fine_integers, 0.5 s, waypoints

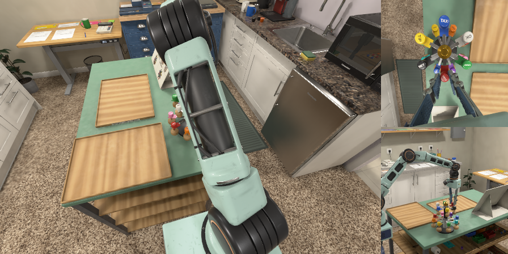R 629 -30 218, 0 0 -100, -28 96 0, 25. Base. Head -15 50. Camera -6 115 703, 62 -17 -77, -26 -97 0
62864,-3021,21829,-4383,31079,26,2453,0,0,0,-2614,8720

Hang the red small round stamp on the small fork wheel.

62875,-3026,21822,-4382,31081,27,3884,0,12,0,-2455,8618
